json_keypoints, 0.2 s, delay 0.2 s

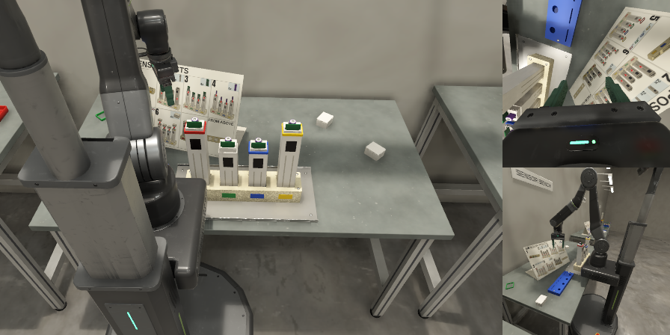R 438 14 261, 0 -1 -100, 91 41 -1, 73. Base. Camera -521 -247 926, 70 -1 -72, 1 -100 2
{"arm": {"points": [438.2, 15.2, 381.2, 395.7, -5.4, 261.6, 480.3, 32.8, 260.9]}, "base": [0.0, 0.0, 0.000]}

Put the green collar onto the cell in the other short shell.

{"arm": {"points": [492.0, 123.0, 357.4, 452.3, 98.6, 237.5, 531.5, 146.9, 237.3]}}
